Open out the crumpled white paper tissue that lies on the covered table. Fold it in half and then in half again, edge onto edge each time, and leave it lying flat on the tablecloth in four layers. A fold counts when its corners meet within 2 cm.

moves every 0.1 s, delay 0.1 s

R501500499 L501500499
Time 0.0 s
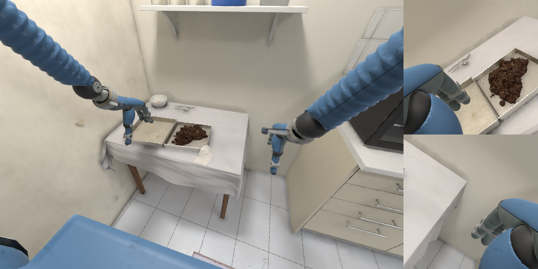C540 R582638377500600500529500596154t526483696i537667699m507668700r478668694e589477291 L421626409500600500471500404153t526517696i537333699m507332700r478331694e391471319

Li499500500m500503500
Li496500500m500531498r500517502
Li493500499m501569477r500566490
L500499498i492500499m503585440r502593454
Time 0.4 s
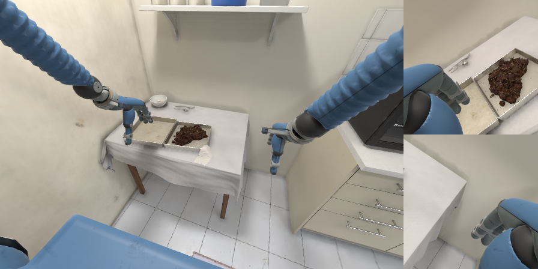C540 R582638377500600500529500596154t526483696i537667699m507668700r478668694e589477291 L421626409500600500471500404148t526517696i534333698m507353699r478343695e391471319

Li494499499m503560433r504578417
Lm503525454r504535428
Li499500500m501506482r502506462
Lm500502490r500499489
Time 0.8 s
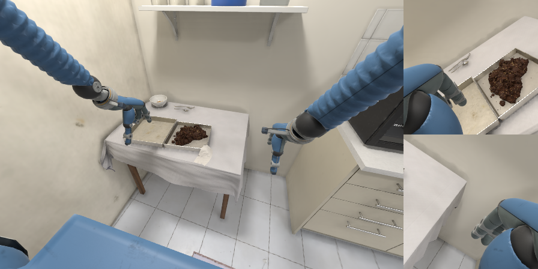C540 R582638377500600500529500596154t526483696i537667699m507668700r478668694e589477291 L421626409500600500471500404111t526518696i527332697m511429628r482436612e391470319

L501500499m500500493r500500497
Rt511506502i500505498m500501500
Rt559542501i503524489m500514498r499506498
Rt592589479i506545473m500536493r498519493
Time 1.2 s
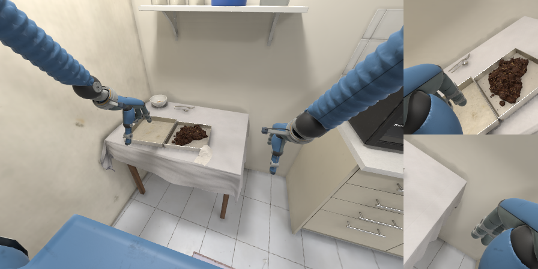C540 R582638377500600500529500596154t534487698i537669698m507669700r478669694e589477291 L421626409500600500471500404110t526518696i527333697m511430620r482435607e391471319

Rt579627447i509553461m501554481r494546477
Rt515635426i507536471m501556468r494546474
Rt472596442m501531479r494536473
Rt470544474i501508492m500515486r497514487
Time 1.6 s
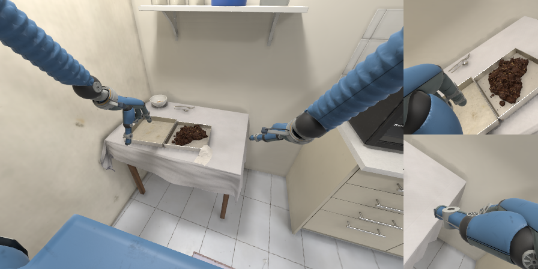C540 R582638377500600500529500596065t622637634i546722663m508733674r472718669e589477291 L421626409500600500471500404110t526518696i527333697m511430620r482436607e391471319

Rt484511496i501504495m500503498
R500501498t492495510i502489510m500465523r501482515
Rt487481522i504475521m500374526r505409533
Rt475471525i503459528m501333465r510346490
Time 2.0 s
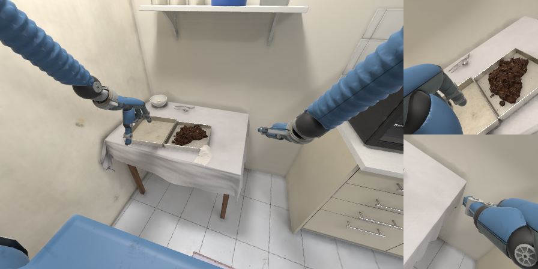C540 R582638377500600500529500596032t593658628i548716669m508716686r470714671e589477291 L421626409500600500471500404110t526518696i527333697m511430620r482436607e390471319

Rt466471518i502468518m502376409r510364423
Rt475483507i501483507m501454415r505433406
Rt487494501i500495501
Rt496496501i500499500m500501490r501501484
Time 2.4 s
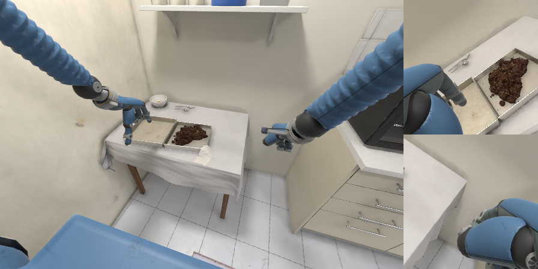C540 R582638377500600500529500596000t558627650i550676693m509564608r481560604e588477291 L421626409500600500471500404110t526518696i527333697m511430620r482436607e391471319

Ri500499500r500500495 Lt500499500i500501500
L509503499500503500500t500491502i499509503
L521508499500508500500t500486502i499513502
L532513498500512500500t500486501i500518501
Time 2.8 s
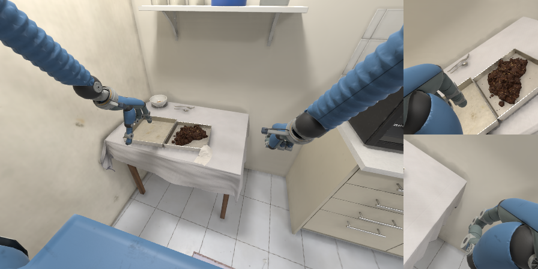C540 R582638377500600500529500596000t556624651i550675693m509564603r481560595e589477291 L422626409500600500469500405103t526513697i527338699m511430620r482436607e390471319

L537515498501514500500i500512500
L538515499501515500500t500496500i500511500
L538515499501515500500i500513500
L539515499501515499500t500497498i500512500
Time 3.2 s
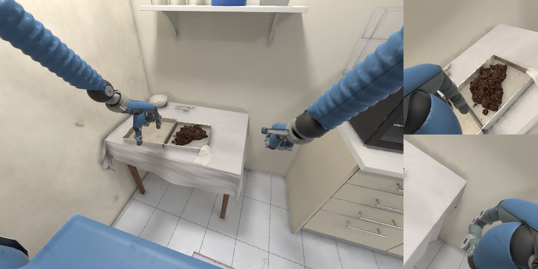C540 R582638377500600500529500596000t556624651i550675693m509564603r481560595e589477291 L434632409499600499454499411081t527500699i526357700m511430620r482436607e390476324

L539515498501515499500t500490500i500511500
L539515499501515498500t500488500i500512500
L539514500501515498500t500489500i500512500
L538515499501514498500t500490500i500512500
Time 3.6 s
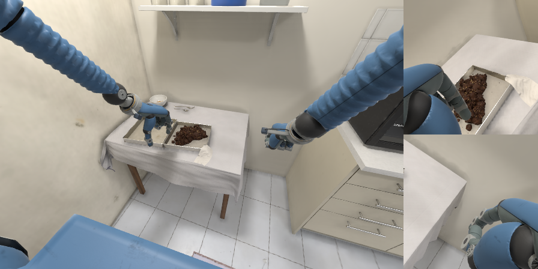C540 R582638377500600500529500596000t556624651i550675693m509564603r481560595e589477291 L447637409498600499438499421063t527491698i527373700m511430620r482436607e388484329

L538515499501514498500t500489500i501512500
L538515498501514498500t500489500i501512500
L539515499501515498500t500489500i501512500
L538515499501515498500t500489500i501512500
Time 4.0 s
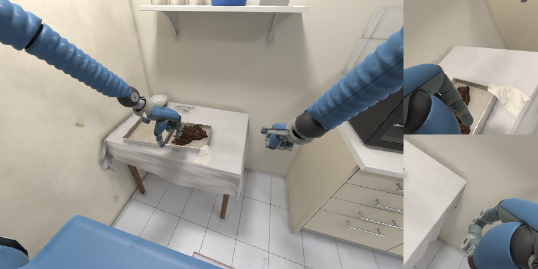C540 R582638377500600500529500596000t556624651i550675693m509564603r481560595e589477291 L460643409498600499426498433042t527477698i528388700m511430620r482436607e386494335

L538515499501515498500t500489500i501512500
L530511499501511498500t500487500i500505500
L518506499t500486500i500504500
L507502499502502498500t500487500
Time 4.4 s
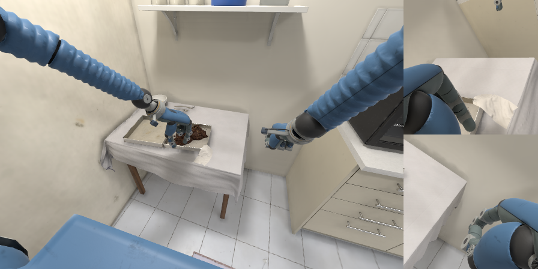C540 R582638377500600500529500596000t556624651i550675693m509564603r481560595e589477291 L472647409498600499416498446022t527463698i529399700m511430620r482436607e385506341

L502500498t500488500
Lt500494498i501508498m500500498r500500498
Lt500497500i500501500m500500499r499500500
L505502499500504499500t500496499i501504499r500500499
